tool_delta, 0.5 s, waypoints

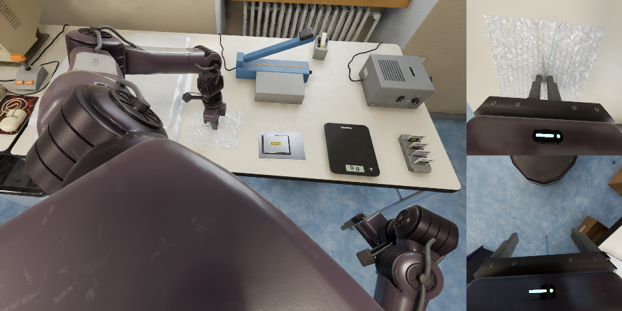R 326 604 77, 0 100 -1, -50 0 87, 110. L -71 702 538, 0 100 0, 16 0 99, 12. Camera 1455, 0 87 49, 100 0 0

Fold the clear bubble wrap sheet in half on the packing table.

R500501500 L500499505500500501488
